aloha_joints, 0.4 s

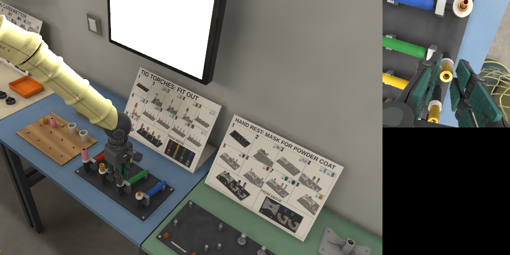R joints 156 0 -27 122 18 -38 54, 564 -428 122, 0 0 -100, -100 4 0, 24. Torso joints 553. Base. Camera 21 -1010 1026, 66 39 -64, 57 -81 10
[2.727, -0.005, -0.468, 2.137, 0.308, -0.660, 0.937, 0.22, 0.553, 0.000, 0.000, 0.000]

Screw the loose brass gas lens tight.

[2.772, 0.088, -0.403, 2.138, 0.108, -0.637, 0.626, 0.22, 0.553, 0.000, 0.000, 0.000]
